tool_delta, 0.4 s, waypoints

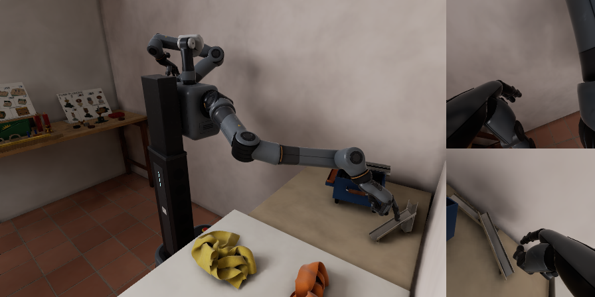R 506 560 737, 1 100 1, 80 0 -60, 0, tips 35 69 104, 29 109 121, 6 38 73, -13 37 60. L -316 186 1612, -1 100 1, -49 0 -87, 96, tips 17 13 122, 29 -106 123, 6 -107 125, -18 -107 121. Base. Camera 1424, -1 37 93, 100 4 0

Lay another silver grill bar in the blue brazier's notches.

R500500500500500500594t483423520i499494503m500566552r500502507 L500500500t500500500 B500500500
